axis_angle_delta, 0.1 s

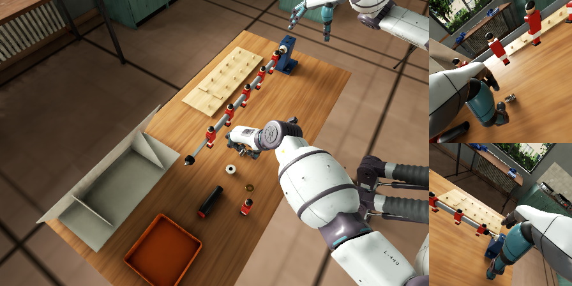R 690 -75 1063, 0 0 -100, 100 0 0, 119, tips 21 -14 152, 30 130 154, 6 130 155. L 673 414 846, 0 0 -100, -100 -1 0, 20, tips 25 -30 133, 25 -87 135, 8 -54 93. Camera 502 851 1619, 30 -45 -84, -82 -57 1

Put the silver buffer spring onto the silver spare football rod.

right position: 0.0 -0.1 0.0; rotation: 0.78 -0.61 -0.14 0.1
left position: -0.1 0.0 -0.4; rotation: -0.78 -0.62 0.09 0.3; gripper: 2.1; thumb: 0.0 0.0 0.0; index: 0.0 0.0 0.0; middle: 0.0 0.0 0.0
